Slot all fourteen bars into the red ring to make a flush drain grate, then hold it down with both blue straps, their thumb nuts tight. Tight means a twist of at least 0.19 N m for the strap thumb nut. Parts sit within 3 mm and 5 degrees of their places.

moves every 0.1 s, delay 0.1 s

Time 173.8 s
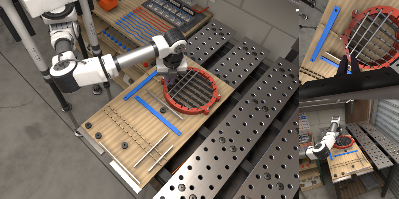C559 R521694384500600500597500526011e433651359

R484519472500455500500
R490521483500471501500
R496519493500488501500
R500512499
R500505500
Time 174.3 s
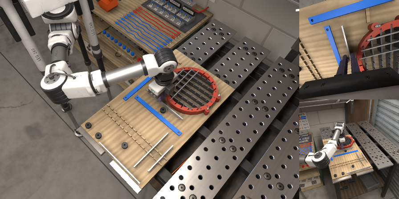C559 R515703374500600501569500572011e427659356

hold
hold
hold
R500504500
R500508501
R500511501
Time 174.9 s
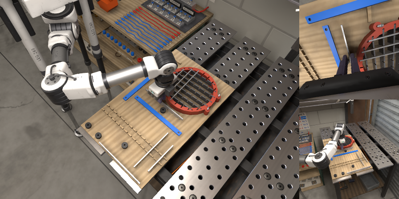C559 R515705374500600500570500572011e427660356

R500511500
R500510500
R500507500
R500504500
hold
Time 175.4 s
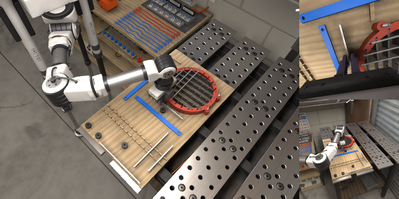C559 R515709374500600500570500572011e427662356

hold
hold
R500499500500500500489
hold
hold
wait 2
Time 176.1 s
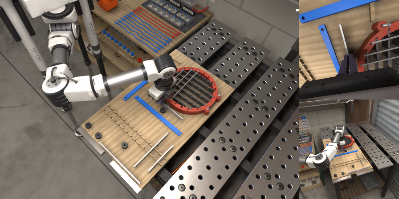C559 R515709374500600500570500572003e427662356

hold
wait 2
R500489500
R501477500
R505464502500504500500
R511459504500510500500e511467509
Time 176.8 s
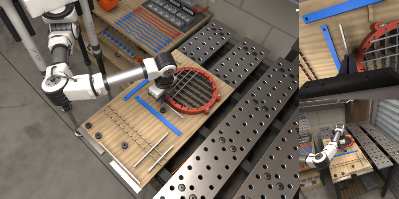C559 R516703374500600500570500571003e428657357

R519466507499520500500e518466512
R526479509499528500500e524476513
R530490510500532499500
R531495510500533499500
R530498511500534499500
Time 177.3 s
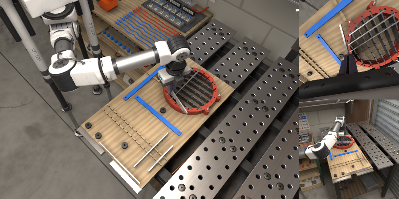C559 R528690378500600500594500534003e440646363

R531499511500534499500
R531500511500533500500e530500514
R531501511499533500500e531503515
R530503511499533500500e529502516
R530505510499533499500
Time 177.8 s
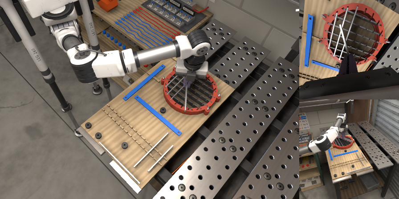C559 R544690384500600500597500474003e456646371

R527511510500532499500
R523517508500528499500
R514520505500517500500
R506518502
R501511501500501499500
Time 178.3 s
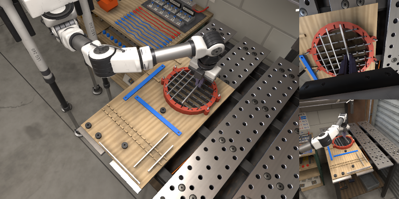C559 R555698388500600500576501435003e465649376

hold
hold
hold
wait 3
R500501500
R499503501
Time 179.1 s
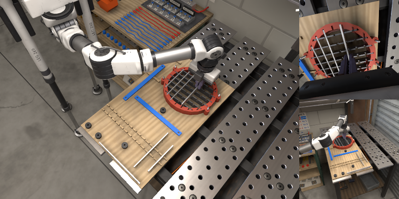C559 R555700388501600500576500434003e465650376

R499507501
R500509500
R500510500
R500509500
R500506500
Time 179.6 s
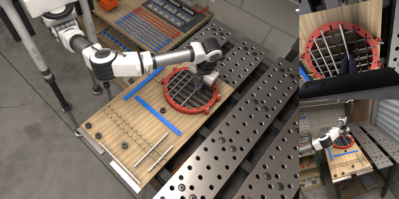C559 R555705389501600500576500434003e464652375

R501503499
R502503498
hold
R500504499
R499502501
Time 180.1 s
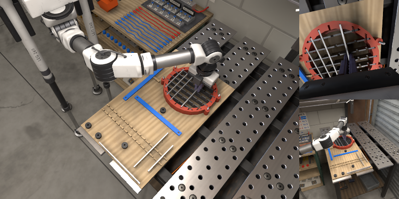C559 R555706388500600501575500434003e465652375

R499502501
R500503500
R500504500
R500504500
R500502500
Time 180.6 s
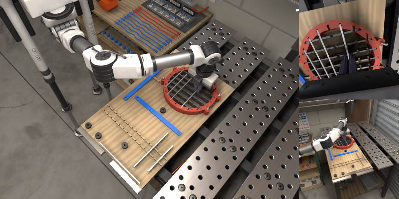C559 R555707388500600500575500434003e465653375

hold
hold
R500502500500500500510
R500502500500500500508
hold
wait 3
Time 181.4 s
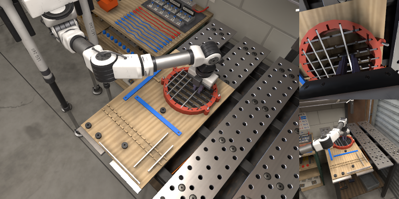C559 R555708388500600500575500434011e465653375

hold
hold
R500490500
R499479498
R493469491
R486467481
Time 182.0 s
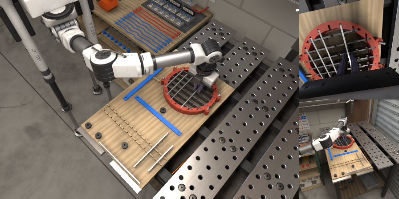C559 R555702388501600500576500434011e464650375

R477475469500501500500
R472487462
R468496459500501501500
R468498458
R469500458500501500500
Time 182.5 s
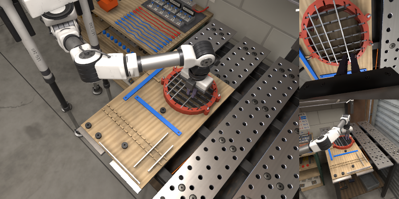C559 R541693370500600500575500434011e449646367

R469500458500502500500
R468501458
R468500458
R468500458500501500500
R469500458
